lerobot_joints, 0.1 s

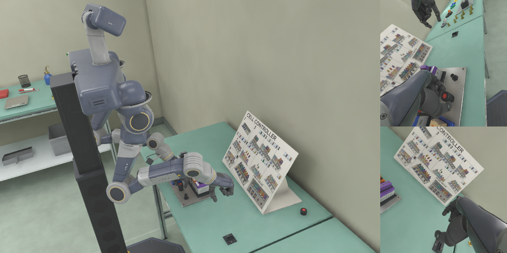R joints -1 -17 37 122 32 -78 -36, 329 -319 143, 0 0 -100, 100 9 0, 26, tips 15 19 124, 15 75 126, 6 43 74, -10 40 66, -21 39 60. L joints 3 -25 -40 104 -5 -49 -18, 248 -54 41, 1 0 -100, -65 76 -1, 17, tips 15 -25 125, 15 -69 125, 7 -43 74, -10 -40 66, -21 -39 60. Torso joints 681. Base. Camera -68 -1171 986, 29 82 -49, 92 -38 -9
{"right_j1.pos": -1.0, "right_j2.pos": -16.6, "right_j3.pos": 37.5, "right_j4.pos": 121.9, "right_j5.pos": 32.4, "right_j6.pos": -78.3, "right_j7.pos": -35.7, "right_grip.pos": 27, "right_thumb_x.pos": 14.7, "right_thumb_y.pos": 18.7, "right_thumb_z.pos": 124.4, "right_index_x.pos": 15.2, "right_index_y.pos": 75.5, "right_index_z.pos": 125.7, "right_middle_x.pos": 5.8, "right_middle_y.pos": 43.1, "right_middle_z.pos": 73.8, "right_ring_x.pos": -9.9, "right_ring_y.pos": 39.9, "right_ring_z.pos": 66.1, "right_little_x.pos": -21.2, "right_little_y.pos": 38.9, "right_little_z.pos": 59.7, "left_j1.pos": 2.5, "left_j2.pos": -25.0, "left_j3.pos": -40.1, "left_j4.pos": 104.1, "left_j5.pos": -5.4, "left_j6.pos": -48.5, "left_j7.pos": -17.8, "left_grip.pos": 17, "left_thumb_x.pos": 14.9, "left_thumb_y.pos": -24.6, "left_thumb_z.pos": 124.8, "left_index_x.pos": 15.1, "left_index_y.pos": -69.1, "left_index_z.pos": 125.4, "left_middle_x.pos": 6.7, "left_middle_y.pos": -43.4, "left_middle_z.pos": 74.2, "left_ring_x.pos": -9.6, "left_ring_y.pos": -40.0, "left_ring_z.pos": 65.9, "left_little_x.pos": -21.3, "left_little_y.pos": -38.9, "left_little_z.pos": 59.6, "t1.pos": 680.9, "forward.pos": 0.0, "left.pos": 0.0, "turn_left.pos": 0.0}

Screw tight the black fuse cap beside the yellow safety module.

{"right_j1.pos": -1.0, "right_j2.pos": -16.6, "right_j3.pos": 37.5, "right_j4.pos": 121.9, "right_j5.pos": 32.4, "right_j6.pos": -78.3, "right_j7.pos": -35.7, "right_grip.pos": 27, "right_thumb_x.pos": 14.8, "right_thumb_y.pos": 19.0, "right_thumb_z.pos": 124.7, "right_index_x.pos": 15.1, "right_index_y.pos": 75.0, "right_index_z.pos": 125.8, "right_middle_x.pos": 5.7, "right_middle_y.pos": 43.3, "right_middle_z.pos": 74.1, "right_ring_x.pos": -9.9, "right_ring_y.pos": 39.8, "right_ring_z.pos": 66.0, "right_little_x.pos": -21.0, "right_little_y.pos": 38.8, "right_little_z.pos": 59.8, "left_j1.pos": 2.5, "left_j2.pos": -25.1, "left_j3.pos": -40.1, "left_j4.pos": 104.1, "left_j5.pos": -5.4, "left_j6.pos": -48.5, "left_j7.pos": -17.7, "left_grip.pos": 8, "left_thumb_x.pos": 14.9, "left_thumb_y.pos": -31.6, "left_thumb_z.pos": 124.8, "left_index_x.pos": 15.1, "left_index_y.pos": -64.1, "left_index_z.pos": 125.4, "left_middle_x.pos": 6.7, "left_middle_y.pos": -43.4, "left_middle_z.pos": 74.4, "left_ring_x.pos": -9.6, "left_ring_y.pos": -39.9, "left_ring_z.pos": 65.9, "left_little_x.pos": -21.0, "left_little_y.pos": -39.2, "left_little_z.pos": 59.1, "t1.pos": 680.9, "forward.pos": 0.0, "left.pos": 0.0, "turn_left.pos": 0.0}
